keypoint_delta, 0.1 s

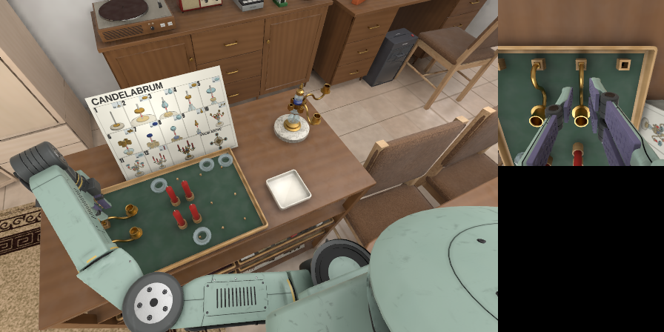R -412 663 278, 1 100 0, -40 0 92, 21. Base. Camera 763, 1 83 55, 100 -2 0

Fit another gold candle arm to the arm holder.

R498508500498500499498500499
